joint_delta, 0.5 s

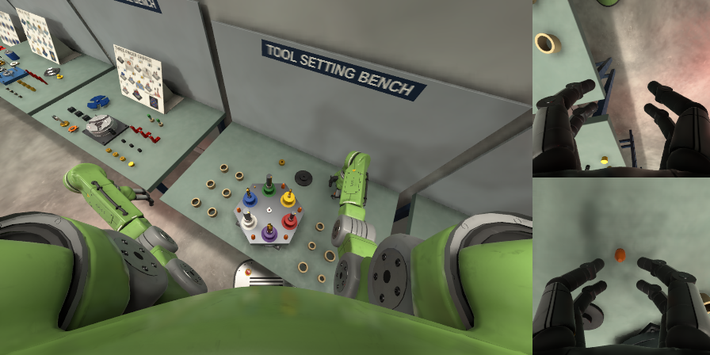R joints 21 2 35 51 146 107 -55, 494 -353 50, 0 0 -100, -100 0 0, 44, tips 18 -30 147, 18 30 147, -18 30 146, -18 -30 146. L joints 51 -6 54 56 48 -131 -48, 360 535 161, 0 0 -100, -71 71 0, 71, tips 18 43 146, 18 -43 147, -18 -43 147, -18 43 147. Torso joints 841. Base. Head 0 60. Camera 99 1 871, 50 0 -87, 0 -100 0

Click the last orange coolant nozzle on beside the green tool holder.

R499529454475529439529501t500500500i500500500m500500500r500500500 L500500500500500500500501i500500500m500500500r500500500 B500500500
